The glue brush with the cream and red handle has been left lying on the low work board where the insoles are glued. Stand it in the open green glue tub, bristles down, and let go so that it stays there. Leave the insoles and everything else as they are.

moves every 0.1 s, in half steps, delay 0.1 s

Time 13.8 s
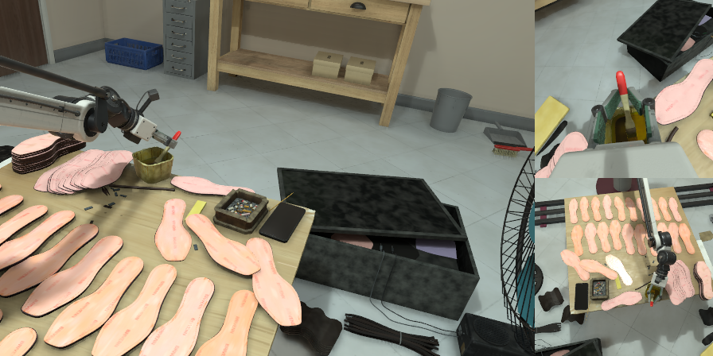C530 R442631520555561557572500431015e385547370

R500500500500500498534
hold
hold
hold
hold
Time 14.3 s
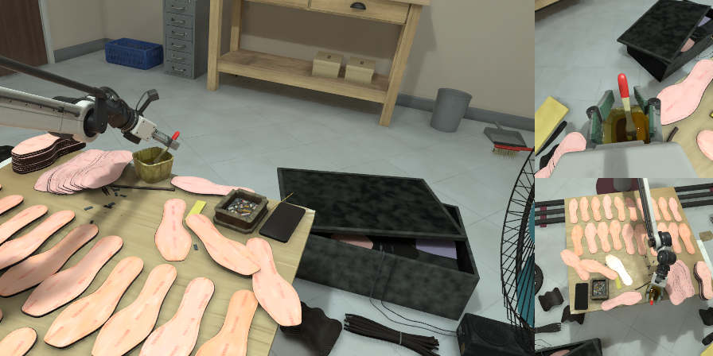C530 R442631520555561557572500431046e384547370

hold
R493492494
R484478483
R471458470
R461440457
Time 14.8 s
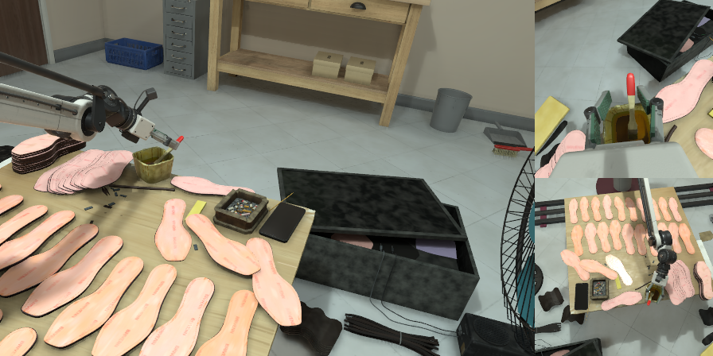C530 R441629519555560558572500431050e384545369

R456422454
R456410454
R461408459
R469416467
R479436476
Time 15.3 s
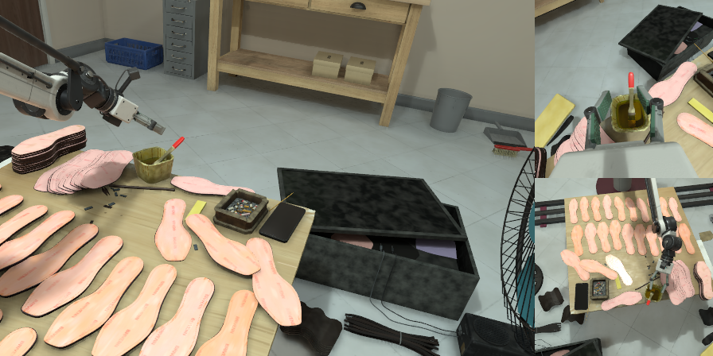C530 R432613510555560558573500431050e380522365

hold
R495484495
hold
hold
hold
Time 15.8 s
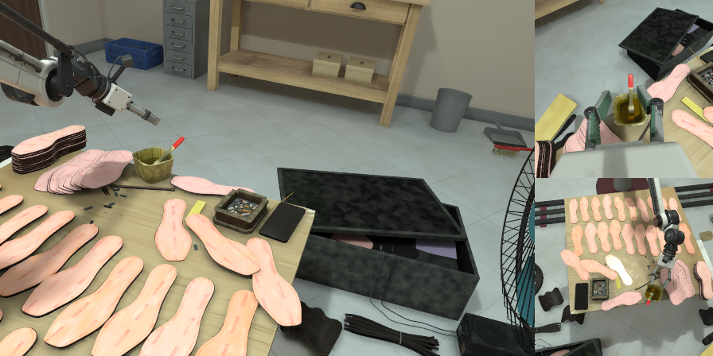C530 R430607508555561557572500431050e378514361

hold
hold
hold
hold
hold
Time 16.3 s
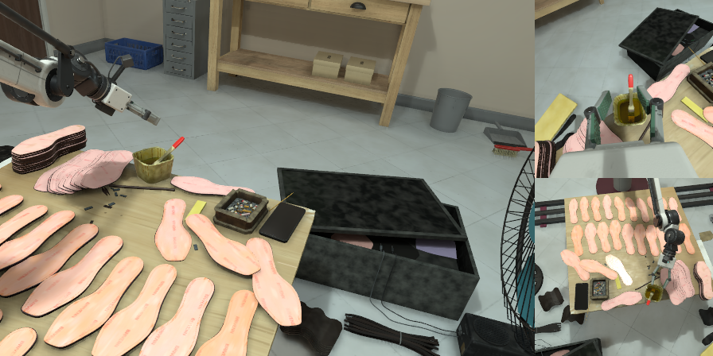C530 R430607508555560557572500431050e378514361

hold
hold
hold
hold
hold
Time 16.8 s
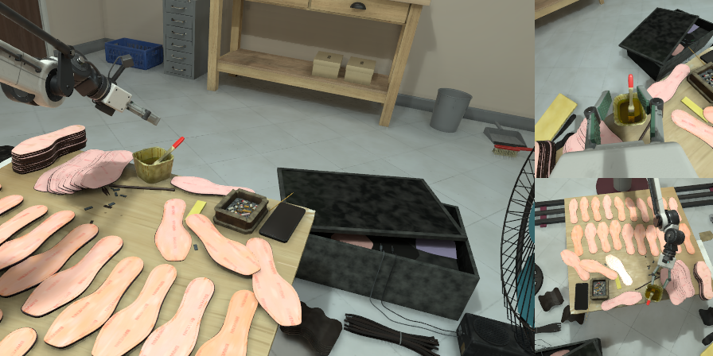C530 R430607508555560557572500431050e378514361

hold
hold
hold
hold
hold
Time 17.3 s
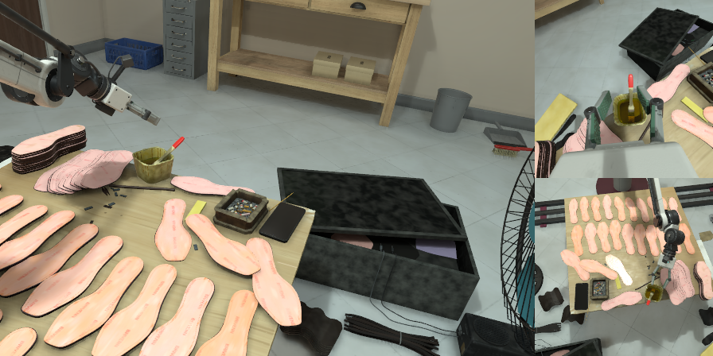C530 R430607508555560557572500431050e378514361

done
